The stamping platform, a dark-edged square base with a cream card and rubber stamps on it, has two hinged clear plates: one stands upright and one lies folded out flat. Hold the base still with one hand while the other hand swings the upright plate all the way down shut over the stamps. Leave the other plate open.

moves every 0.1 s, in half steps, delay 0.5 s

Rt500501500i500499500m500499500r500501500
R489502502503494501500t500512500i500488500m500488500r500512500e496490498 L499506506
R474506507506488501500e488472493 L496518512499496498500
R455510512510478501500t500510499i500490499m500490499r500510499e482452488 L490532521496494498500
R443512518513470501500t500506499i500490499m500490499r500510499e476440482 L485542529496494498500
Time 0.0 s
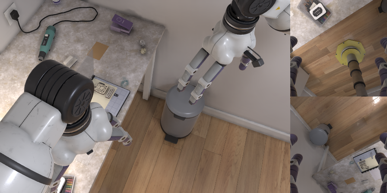C559 R572688384500600500420500439202t529383735i529616735m471616735r471384735e680648397 L474684311500600500579500561202t529617735i529383734m471383734r471617734e424623206

R435512521517468504500t500505500i500489500m500489500r500511500e473440480 L485546531498492497500
R433512522518466505500t500506500i500488500m500488500r500512500e469460485 L487546532499492498500
R433510522518466505500t500508500i500488500m500488500r500512500 L486546533499492498500
R433512522518466505500t500508500i500488500m500488500r500512500 L485546536499492498500
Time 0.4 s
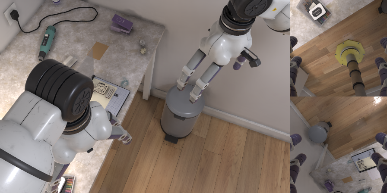C559 R568689385500600503425502434184t529395735i529604735m471604735r471395735e679646397 L473687312501600499578500562202t529617735i529383734m471383734r471617734e424623207

R430514521517466508500t500508500i500488500m500488500r500512500 L482546535499492498500
R432512520517468508500t500508500i500488500m500488500r500512500 L484544534499492498500
R435512521519468507500t500509500i500488500m500488500r500512500 L486542533499492498500
R434512524519466507500t500510500i500488500m500488500r500512500 L484544534502492499500
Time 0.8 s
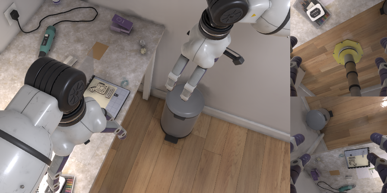C559 R554692390498599512444509418161t529404734i529590735m471590735r471410735e671635393 L470697319503600496575500566202t529617735i529383734m471383734r471617734e425627213

R433512522519466507500t500510500i500488500m500488500r500512500 L484546534502492499500
R431512523519466507500t500510500i500488500m500488500r500512500 L485544536499490498500e506518527
R431512523519466507500t500510500i500488500m500488500r500512500 L483544537499490498500e509512528
R434512524518466505500t500511500i500488500m500488500r500512500 L483544537500492500500
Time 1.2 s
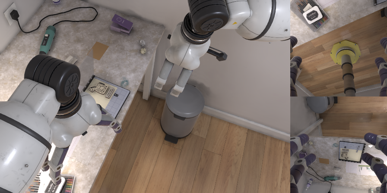C559 R539694395492597522466518408134t529415734i529575734m471575734r471425734e662635391 L467707327506600493570501571202t529617735i529383734m471383734r471617734e425632220

R433510522516466506500t500512500i500488500m500488500r500512500e482528502 L484544534500492500500
R433512522517464508500t500512500i500490500m500490500r500510500 L484544534500492500500
R433514525519466507500t500512500i500495500m500495500r500505500 L484544534500492500500
R434514524519466507500t500512500i500497500m500497500r500503500 L486546533499492498500
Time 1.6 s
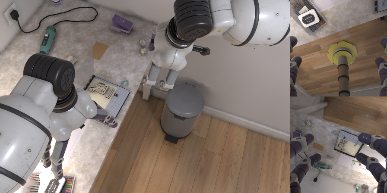C559 R524697401484594530491528405106t529428734i529560734m471560734r471440734e654637390 L464716334509599491565501576202t529617735i529383734m471383734r471617734e426636227

R433512522517466508500t500501500i500499500m500499500r500501500 L486546533501492497500
R434514524517464508500t500505499i500488498m500488498r500512498 L484548534500492500500
R434516526517466508500t500505500i500499500m500499500r500501500 L486548533500492500500
R434516524517466508500t500504500 L487548532500492500500
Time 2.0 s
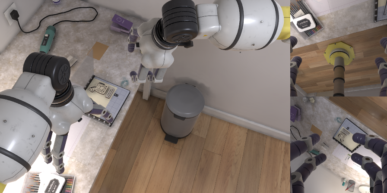C559 R509700406474590534515538409077t529444734i529546735m471546735r471454734e648641389 L460726342511599489561502579202t529617735i529383734m471383734r471617734e428640234

R434516524519466507500t500501500i500501500m500501500r500499500 L486548530500492500500e512520526
R437518524519466507500t500501500i500502500m500502500r500498500 L488548529499492498500
R438520526517466508500 L489548526499492498500
R436522527517466508500 L490552525500492500500
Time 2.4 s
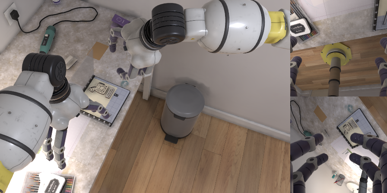C559 R494702411463586535537548421061t529452734i529539734m471539734r471461734e643645388 L457736349514598488556503583202t529617735i529383734m471383734r471617734e430647241

R437528524517466508500 L493554522500492500500
R440534525517466508500 L495554518500492500500
R452532522514470507500 L496548512500492500500e506520513
R469530515512478507500 L499536506500494500500
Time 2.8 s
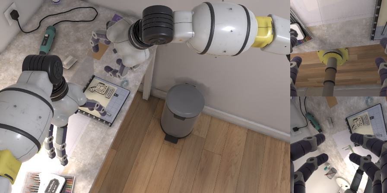C559 R480706416453582534555557439061t529455734i529542734m471542734r471458734e637650386 L455747355517598486551504586202t529617735i529383734m471383734r471617734e434653249

R485518507509488506500 L501518502
L502506499
hold
hold
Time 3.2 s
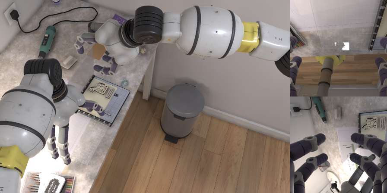C559 R466712421443577528567563461062t529456734i529543734m471543734r471457734e631658385 L453758360519597485545505589202t529617735i529383734m471383734r471617734e437661255

R498502501 L500502500
R493514504 L499514496
R485530507 L498528489
R478550510 L498534489
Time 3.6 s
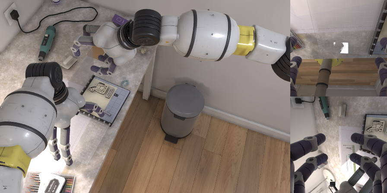C559 R463715422439575527568566470062t529456734i529543734m471543734r471457734e630662385 L453762360520597485544505590202t529617735i529383734m471383734r471617734e437663256

R474560512 L498530494
R473564513499502503500 L499524498
R475558514 L499520498
R479548509 L499518498
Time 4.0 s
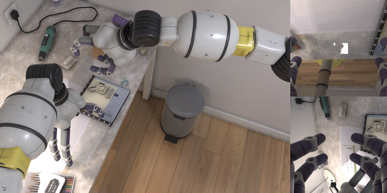C559 R462717423439575527568567470062t529456734i529543734m471543734r471457734e630663385 L453764359519597485544505590202t529617735i529383734m471383734r471617734e437663255

R485534507 L498516497501498502500
R492518503 L501512497
hold
L499506498496500501500t501498501
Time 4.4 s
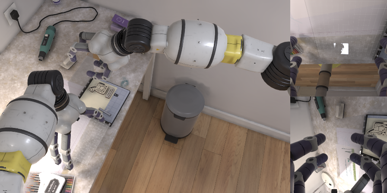C559 R456730425439575526568566469062t529456734i529543734m471543734r471457734e624670382 L453770358520597485544505590202t529617735i529383734m471383734r471617734e436667254

Lt501497501
hold
R502500499t500505500i500495500m500495500r500505500
R513500494502500499500t500511500i500489500m500489500r500511500 Lt501496501
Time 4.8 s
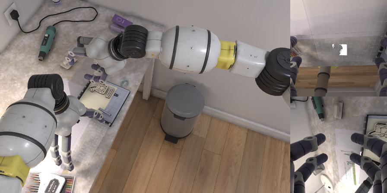C559 R454736426439574527568567469062t529456734i529543734m471543734r471457734e621674379 L453772358520597488543502590202t529618734i529383734m471383734r471617734e435668252

R524500489t500511500i500489500m500489500r500511500 Lt502496502
R535500484t500511500i500489500m500489500r500511500
R543504482t500511500i500489500m500489500r500511500
R550510477t500505499i500493498m500493498r500507498 Lt501496502
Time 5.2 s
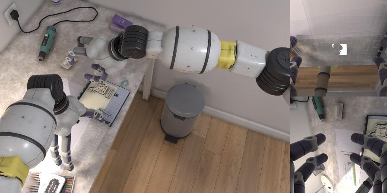C559 R454736427439574527567567469062t529456734i529543734m471543734r471457734e621674380 L453772358520597488544502590202t529618734i529383734m471383734r471617734e434668252

R552516478t500503500i500497500m500497500r500503500e556494528
R554522477497498499500t500505499i500493498m500493498r500507498 Lt501496501
R554526477497498499500t500514496i500482494m500481494r500518494
R551534479t500501500i500498500m500498500r500502500 Lt500495501
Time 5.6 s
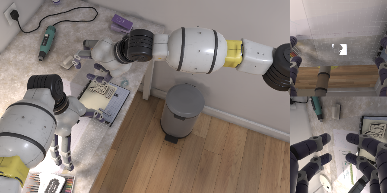C559 R460736424439574529567568470033t529471734i529530734m471530734r471470734e627673383 L453772358520597488544502590202t530618734i529383734m471383734r471617734e434668252

R546538479t500504498i500494498m500494498r500506498
R540542481t500493503i500510505m500511505r500490505
R537548483499498498500i500507503m500508503r500493503 L499506498
R533554485m500507503
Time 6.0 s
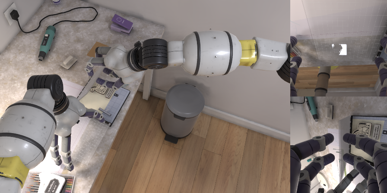C559 R471739419438573529566569470017t529479733i529521733m471521733r471479733e640673390 L453772358520597489544502590202t530618734i529383734m471383734r471617734e434668252

R530556488i500502501
R525556491e519524504 Lt501495502
R521558491e518528502
R515554493498500501500e513528501
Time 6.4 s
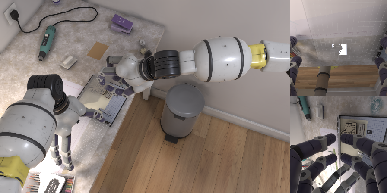C559 R481747414438573529566569470014t529480733i529519733m471520733r471481733e650676394 L453772358520597488544502590202t529617734i529383734m471383734r471617734e434668252

R513552494m500499499e507526500
R509544496i500499499e502522499
R505536497
R509522496m500499500
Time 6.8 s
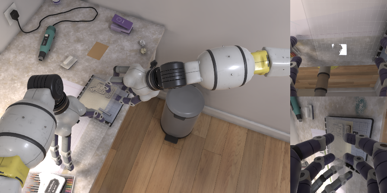C559 R487759412438573529567568470021t529477735i529524735m471524735r471477734e656682395 L453772358520597489544502590202t530617734i529383734m471383734r471617734e434668252

R516514492m500499500
R519510492
R516510492 Lt500495502
R515508493m500499500
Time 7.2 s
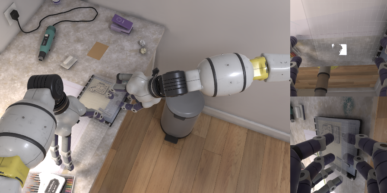C559 R490769411438573528566569470021t529477735i529524735m471524734r471477734e658688395 L453772358520597489544502590202t530617734i529383734m471383734r471617734e434668252

R513508494
R513506494
R513504494
R513500494
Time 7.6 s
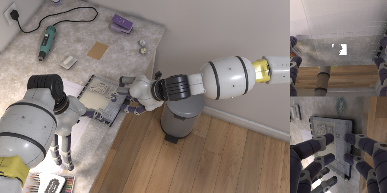C559 R493772409438573528566569470021t529477735i529523734m471523734r471477734e661691395 L453772358520597489544502590202t530617734i529383734m471383734r471617734e434668252

R513494494
R513476494e510478505 Lt501494502
R514462496m500501500
R508470497
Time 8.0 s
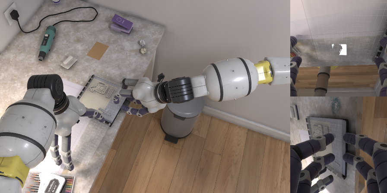C559 R496774408438573528566569470021t529477735i529523734m471523735r471477734e664692396 L453772358520597489543502590202t529617735i529383734m471383734r471617734e434668252

hold
hold
hold
R503468498t500494500i500506500m500506500r500494500 L498488497e510484512
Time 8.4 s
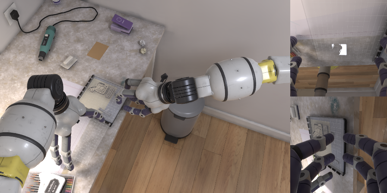C559 R499770406437572529566569470021t529477735i529523734m471523735r471477734e667690397 L453772358520597489544502590202t529617735i529383734m471383734r471617734e434668252

R508434497t500482500i500518500m500518500r500482500 L496468498
R517406494t500472500i500528500m500528500r500471500 L494448502
R527406487t500467500i500535500m500534500r500465500e524440508 L494442506t500503499
R537406483t500465500i500536500m500536500r500463500 L489446509t499505498
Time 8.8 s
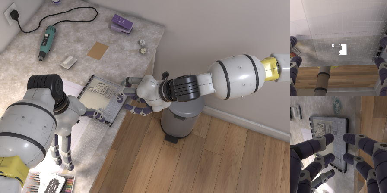C559 R500768406438573528566568470021t529477735i529523734m471524735r471477734e668688397 L453772358520597489544502590202t530617735i529383734m471383734r471617734e434668252

R546408479t500465500i500537500m500537500r500463500 L487450509e511478514
R545422481t500466500i500537500m500537500r500463500 L486452511e512472511
R537444483t500465499i500535499m500531499r500470500 L489466509t500501500e510484512
R520474490t500473499i500528499m500523499r500477500 L493488504e506494506
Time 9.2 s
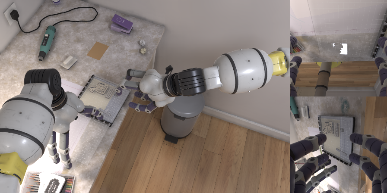C559 R502753405437572529566569470068t529452735i529546735m471546735r471454735e671682398 L452764358520597487543503590202t530611736i529383734m471383734r471617734e435664253

R506494498m500518499r500483499 L498500501
R500500500t500500501
Rt500499500m500504500
Rr500499500 L500500500
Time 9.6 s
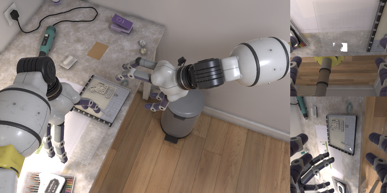C559 R512735401437572529566569470164t529405735i529595735m471594736r471405735e679671400 L449753360520597487543504590202t529616734i529383734m471383734r471617734e437659254

hold
hold
hold
hold
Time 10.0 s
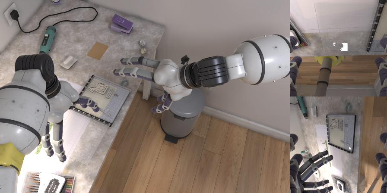C559 R513733400438573528566569470202t529386735i529617734m471617734r471384734e681668400 L449752361520597486543504590202t529617735i529383735m471383735r471617734e437658255

hold
hold
hold
hold
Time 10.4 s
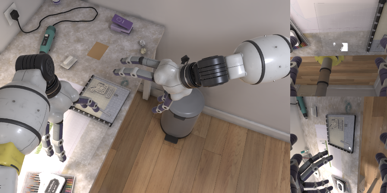C559 R513733400438573528566568470202t529383734i529617734m471617735r471383734e681668400 L449752361519597486543504590202t529617735i529383734m471383735r471617734e437658255

hold
hold
hold
hold
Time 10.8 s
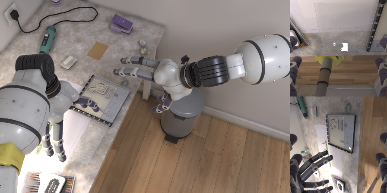C559 R513733400438573528567568470202t529383734i529617734m471617735r471383734e681668400 L449752361519597486543504590202t529617735i529383734m471383734r471617734e437658255

done
